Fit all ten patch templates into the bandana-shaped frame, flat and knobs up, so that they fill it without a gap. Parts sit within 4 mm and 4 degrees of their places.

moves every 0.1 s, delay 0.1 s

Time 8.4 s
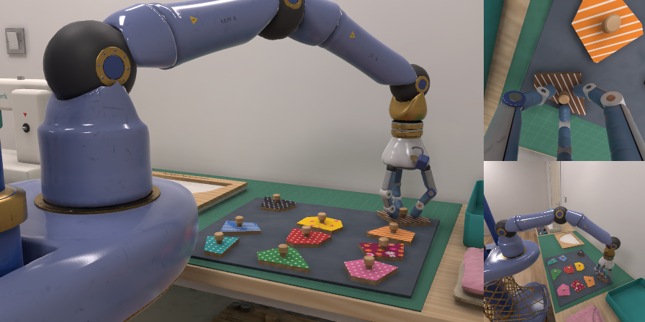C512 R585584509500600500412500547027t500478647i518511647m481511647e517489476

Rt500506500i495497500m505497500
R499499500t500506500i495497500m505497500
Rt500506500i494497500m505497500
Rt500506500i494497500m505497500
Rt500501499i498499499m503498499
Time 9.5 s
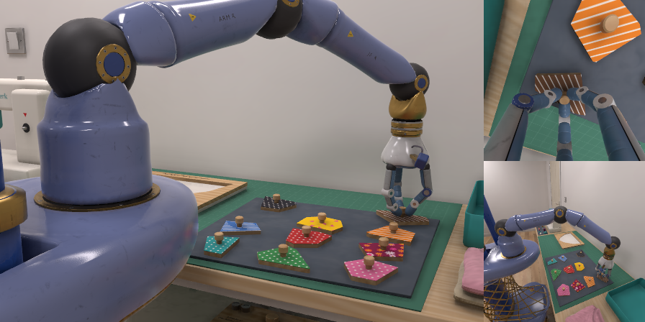C512 R584583509500600500412500547010t500487646i511507646m488507646e517488477

R500491499
R499483499501501500500
R498474499501504500500
R495469498500507500500
R489471498499511500500
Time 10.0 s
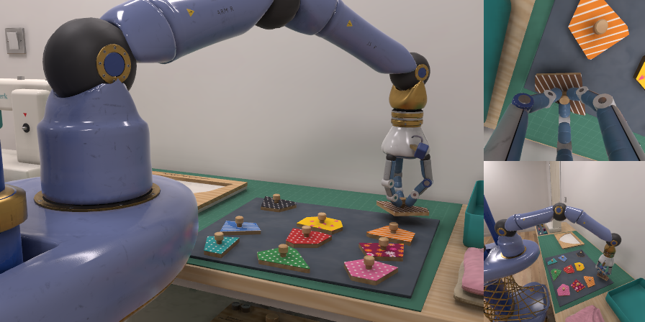C512 R584573509501600501415500552010t500487646i511506646m488507646e514480476

R483477499500515501500
R480482500500517501500
R479485500500518500500
R478489500499518500500
R476491499499518501500e479486506
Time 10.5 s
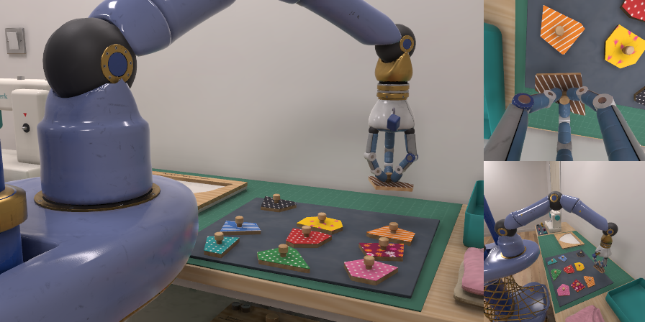C512 R574564509501600501432500573010t500487646i511506646m488507646e504468478

R475494500500517501500
R475495501500517501500
R476495501500518501500
R476496500499518500500
R475496500499517500500
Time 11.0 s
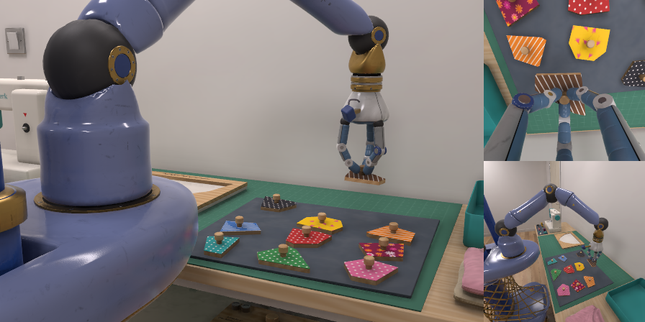C512 R561561509500600501460499592010t500487646i511506646m488507646e493460480

R474496501500517501500
R474498502500518501500
R474499502500517501500
R477498502500515500500e479495504
R481498501499513500500
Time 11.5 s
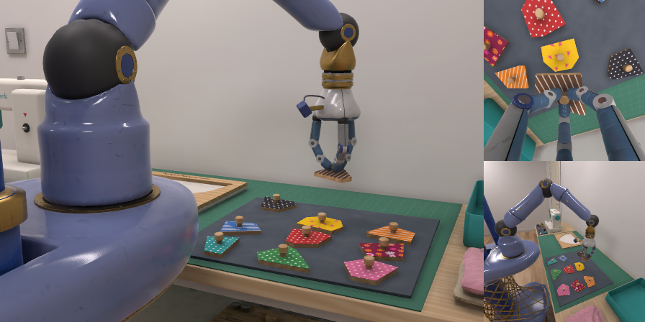C512 R547560510500600501491499600010t500487646i511506646m488507646e482455481

R485499500499510501500
R490499500500507501500
R495499500
hold
R500500500
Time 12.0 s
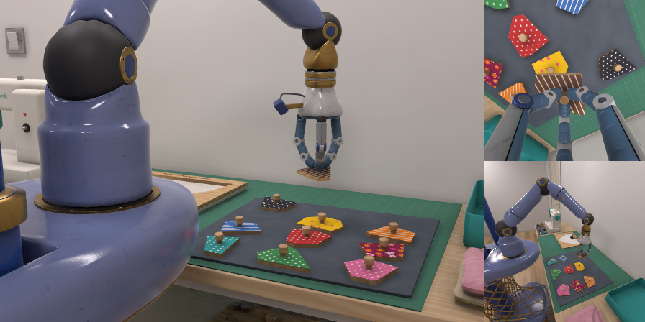C512 R542559510500600501505499600010t500487646i511506646m488507646e478454482

hold
hold
B501507500
B503519500
B505531500
B506540501
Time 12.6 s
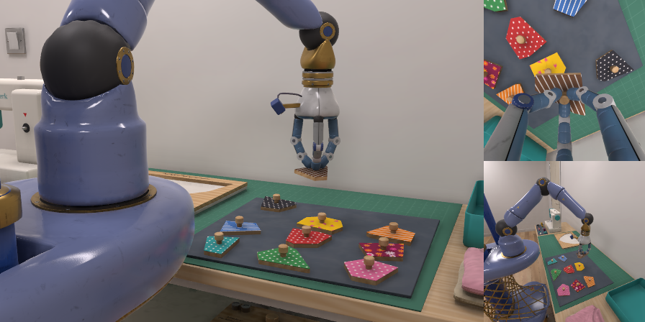C512 R537559513500600501505499600010t500487646i511506646m488507646e472454486

B506547500
B506550500
B506548500
B506541500
Ri481489488m520488486 B505532500
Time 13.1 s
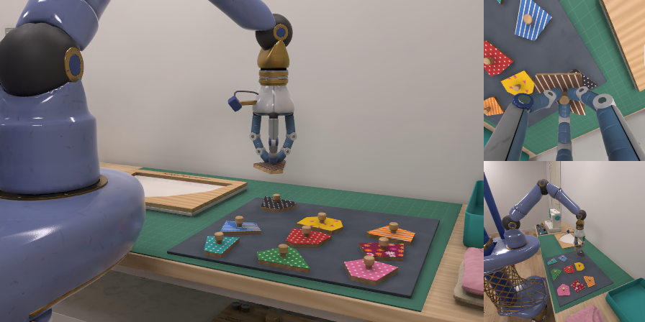C512 R516559528500600501505499600010t500487646i511506646m488507646e452454500

B503521500
hold
hold
hold
hold
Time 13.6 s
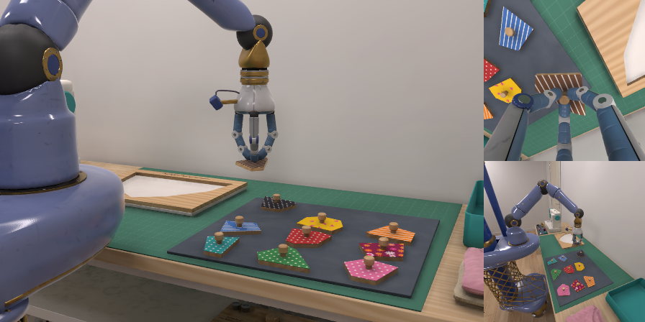C512 R511559532500600501505499600010t500487646i511506646m488507646e447454503

hold
hold
R495500501500503500500
R489500504500506500500
R484501506500510500500
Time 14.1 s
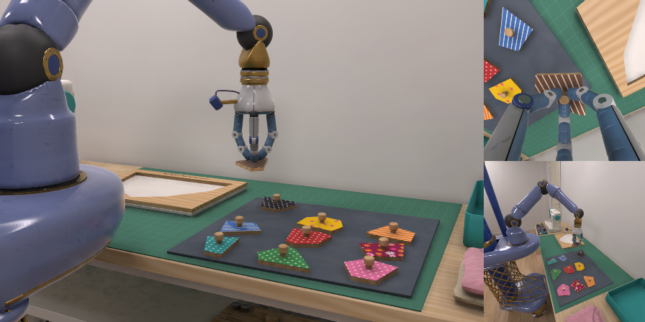C512 R509559532500600501508499600010t500487646i511506646m488507646e445454504

R481502508500513500500
R477501510500516500500
R475501510500517500500
R474501510500517501500
R473501510500517501500
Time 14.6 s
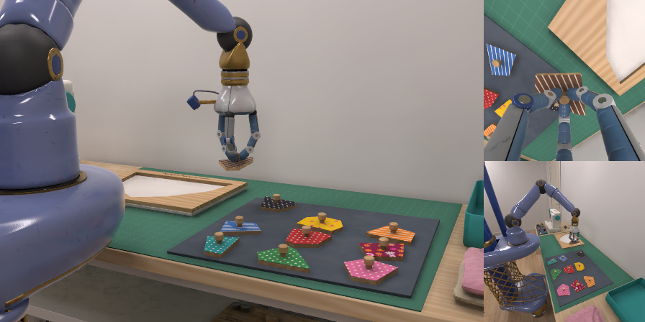C512 R498560537500600501534499594010t500487646i511506646m488507646e436453505

R473502510500518500500e477503505
R475503510500518500500
R475502510500518501500
R475501509500517501500
R473501510500517500500
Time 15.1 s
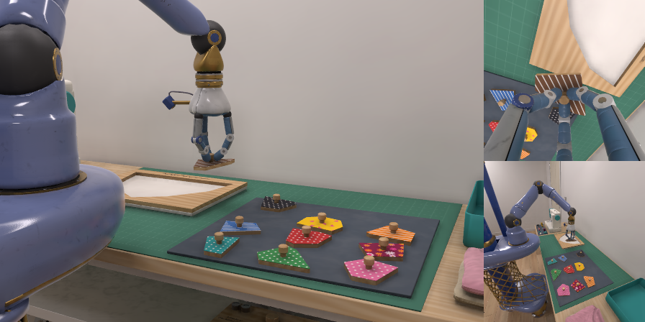C512 R484561543500600501563500577010t500487646i511506646m488507646e425454507

R473501511500517500500
R474501511500518500500
R474501511500518500500e477507502
R474500511500517501500
R474500512500517501500
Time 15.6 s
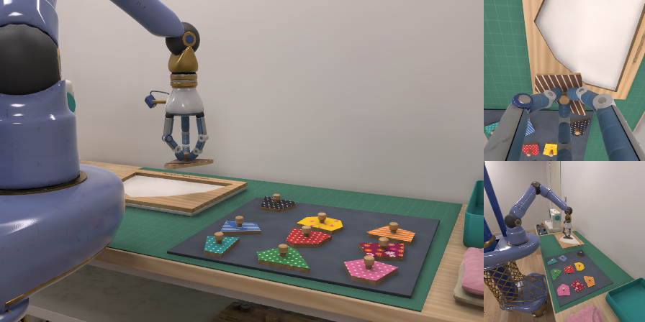C512 R469562549500600500585499553010t500487646i511506646m488507646e413456507

R475500511500517500500
R475501511500517500500
R476501510500516500500
R479501509500513500500
R484501506500510500500
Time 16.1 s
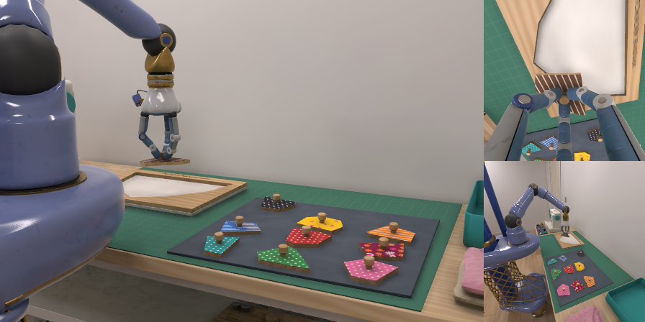C512 R456562555500600500597500524010t500487646i511506646m488507646e403459507

R490500503500507501500
R496500501
hold
R500500500
hold
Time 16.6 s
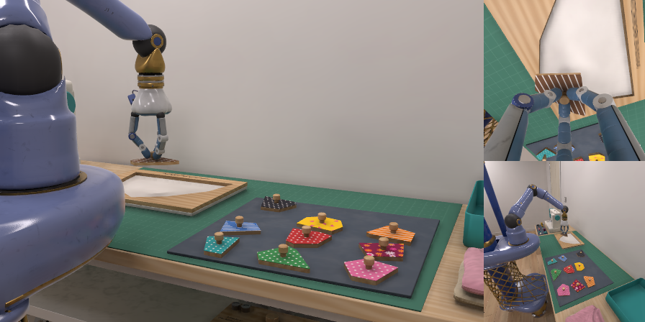C512 R453562556500600500599500516010t500487646i511506646m488507646e402460507

R500500500
R500504499e496504502
R500508498
R499514497
R498517496
R497520496
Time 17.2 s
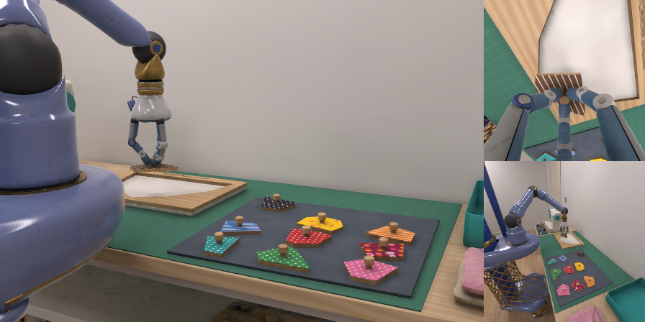C512 R452568555499600500599501516010t500487646i511506646m488507646e401462509

R497521496500499499500
R498520496
R499517497
R499513498
R499508499500500501500
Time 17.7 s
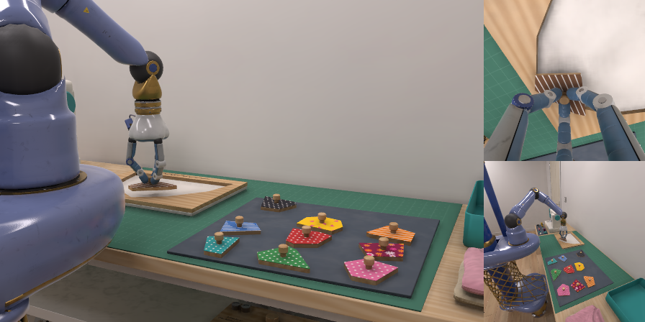C512 R451578553500600500599500517010t500487646i511506646m488507646e401466511

R500503499
hold
R500500500
hold
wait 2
R500502501
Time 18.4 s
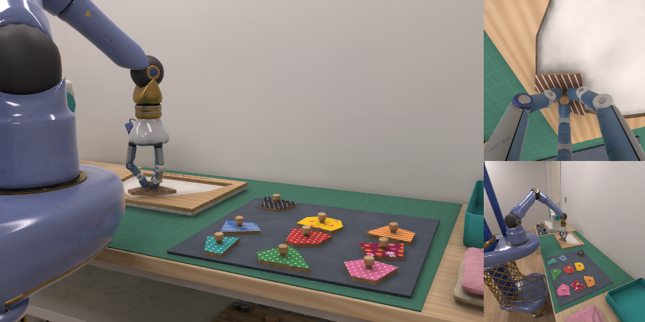C512 R451579553499600500598501517010t500487646i511506646m488507646e402467512

R500504502500499500500
R501505501
R501505500
R500504499
R500503500
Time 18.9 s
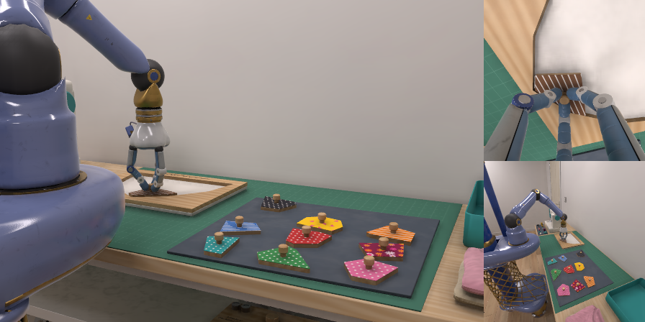C512 R451582554500600500598500518010t500487646i511506646m488507646e403468513

R500502500
hold
R499500499
R499499498
R499499498
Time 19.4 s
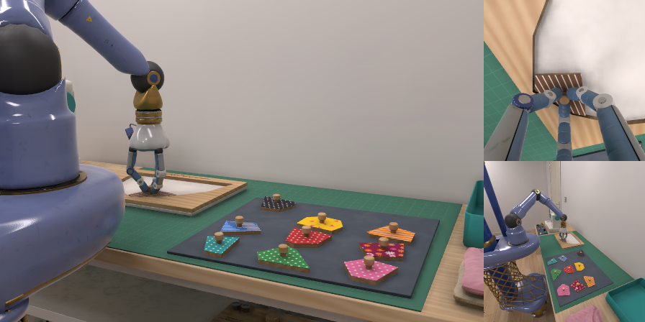C512 R451582553499600500598501518010t500487646i511506646m488507646e403468513

R499499498
hold
R499500498
hold
hold
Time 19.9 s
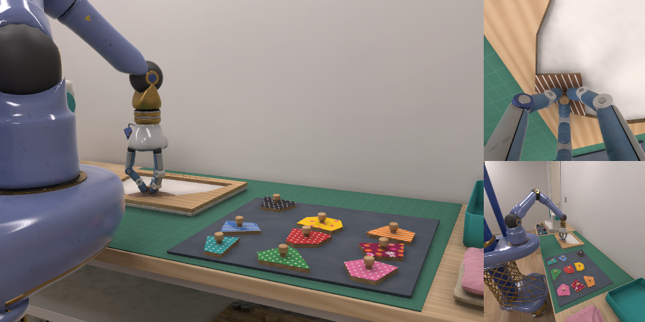C512 R450582552500600500598500518010t500487646i511506646m488507646e402468513

hold
Rt500508496i490494495m511493494
Rt500499500i499500500m501500500
Ri501500500m499500500
Rt500498500i501501500m499501500
Ri501501499m499501499
Rt500497499i502501499m498501499
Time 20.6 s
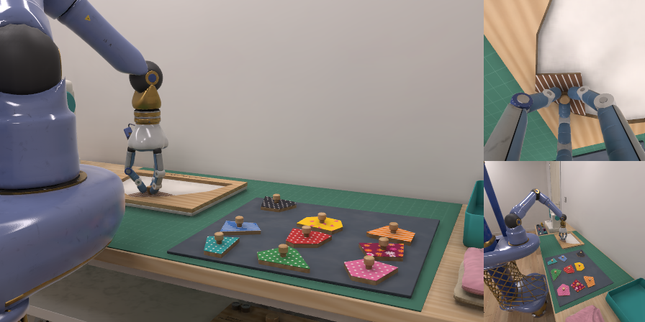C512 R450582552500600500598501518015t500485646i513508647m486508647e402468513

Rt500492500i508504499m492504499
Rt500491500i509505499m492504500
Ri507504500
hold
hold
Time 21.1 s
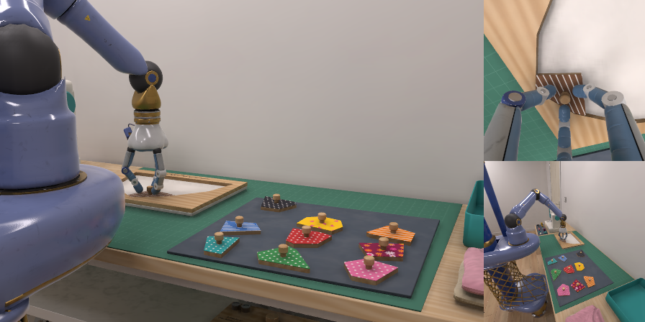C512 R450582552499600500598501518033t500476646i521512646m479512646e402468513

Rt500499500
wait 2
R500498500
R500496500
R500492500
R500488500e495497496
R500486501
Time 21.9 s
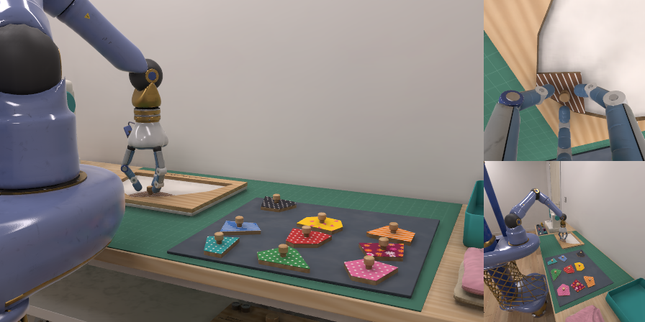C512 R450580552500600500598500518034t500475646i522513646m478513646e401466511

R501485501
R501486500
R500488500
R499492500
hold
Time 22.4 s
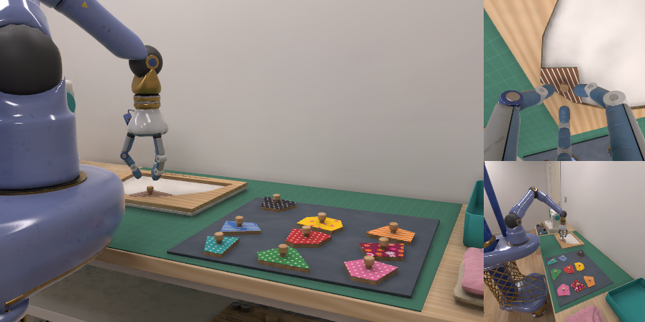C512 R450572553500600500598500518034t500475646i522513646m478513646e400463509

hold
hold
hold
R505498495
R511496489
R517494482
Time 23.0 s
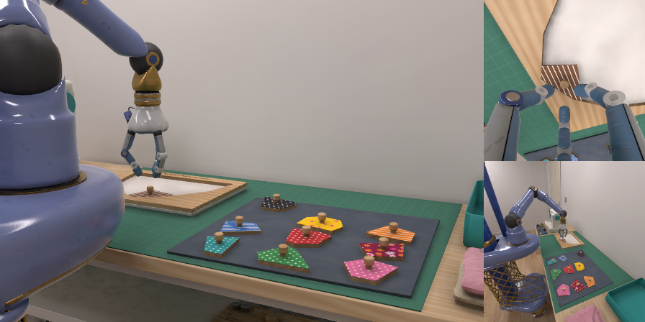C512 R453572550500600500598501518034t500475646i522513646m478513646e402462508

R521494478
R526494474
R529494471e515491498
R530494468
R528495467
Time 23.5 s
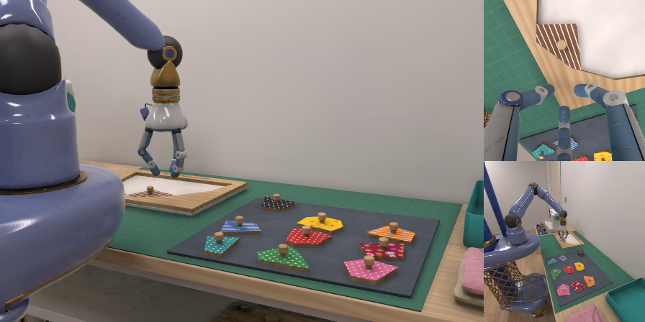C512 R468568534499600500598501518034t500475646i522513646m478513646e410455506

R529497466499501499500
R530498467
R531499469
R531500470e524498500
R530500469
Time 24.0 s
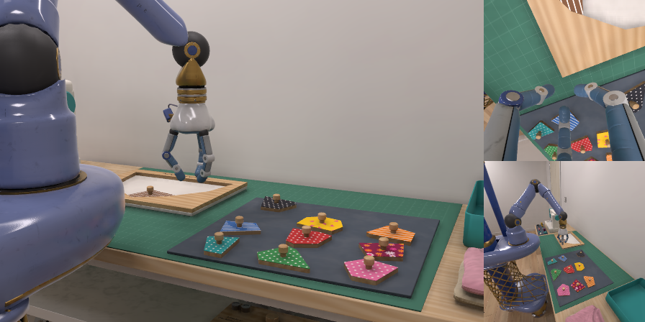C512 R484568517500600500598500517034t500475646i522513646m478513646e422451504

R529501468
R529504469e527502501
R530507471
R526507475
R521505478
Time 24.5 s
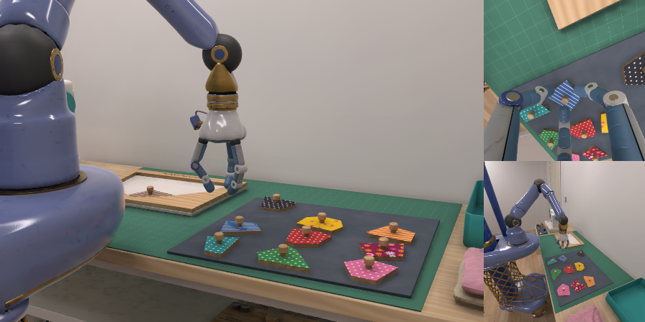C512 R497570502500600500598500517034t500475646i522513646m478513646e438452504

R515503483
R511502489
R506501495
hold
hold
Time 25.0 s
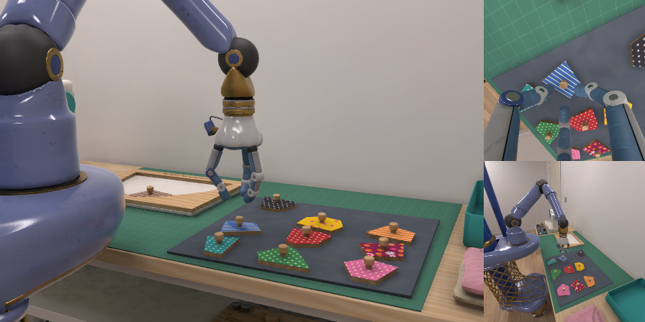C512 R502571497500600499598500517034t500475646i522513646m478513646e443453503

R500502500
R500506499
R500510499
R500513498e506508505
R501515498
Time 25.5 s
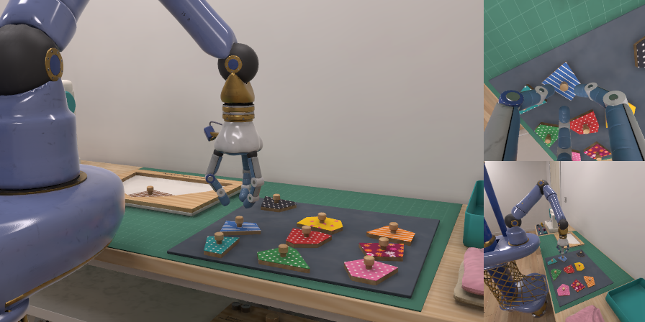C512 R502575497500600499598500517034t500475646i522513646m478513646e445455505

R501516499501500500500
R500515500
R499514499
R498511499
R500506499
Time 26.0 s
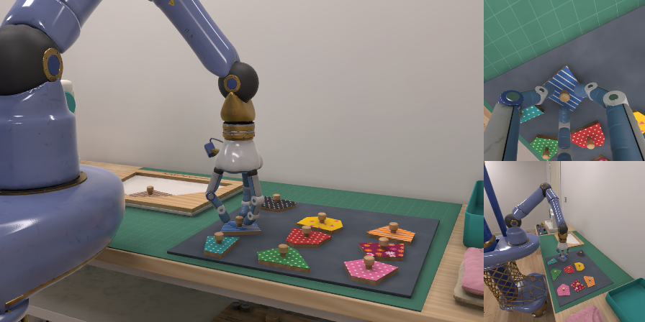C512 R502583496500600500598500517034t500475646i522513646m478513646e450459506

R500502500
hold
R500500500
hold
R500500500
hold
Rt500504500i497498500m504498500
hold
Rt500504500i496498500
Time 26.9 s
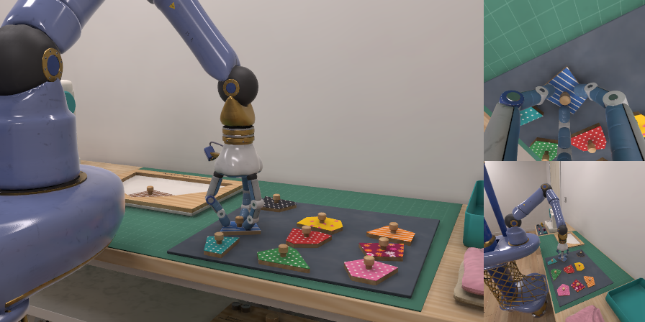C512 R502584496500600500598500517029t500478646i520512646m480512646e450459506

Rt500504500i496498500m504498500
Rt500504500i496498500m504498500
Rt500504500i496498500m504498500
Rt500504500i496498500m504497500
Rt500504500i496498500m504497500
